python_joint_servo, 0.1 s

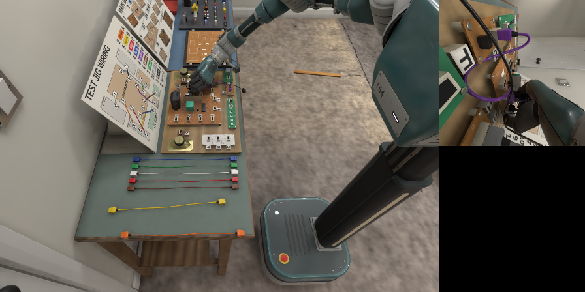R joints 53 64 -107 54 25 54 -13, 538 -427 817, 79 7 -61, 2 99 15, 13, tips 16 27 124, 16 66 125, 6 43 74, -10 40 66, -21 39 59. Torso joints 778. Base. Camera 455 369 1550, -3 -57 -82, -100 3 1
arm.servo_j([0.930, 1.113, -1.869, 0.937, 0.437, 0.951, -0.229])
arm.gripper.move(0.013)
arm.move_thumb(0.016, 0.027, 0.124)
arm.move_index(0.016, 0.066, 0.125)
arm.move_middle(0.006, 0.043, 0.074)
arm.move_ring(-0.010, 0.040, 0.066)
arm.move_little(-0.021, 0.039, 0.059)
torso.move(0.778)
base.move(0.000, 0.000, 0.000)

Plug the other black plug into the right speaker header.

arm.servo_j([0.930, 1.113, -1.869, 0.936, 0.437, 0.952, -0.229])
arm.gripper.move(0.012)
arm.move_thumb(0.015, 0.028, 0.124)
arm.move_index(0.015, 0.066, 0.125)
arm.move_middle(0.006, 0.043, 0.075)
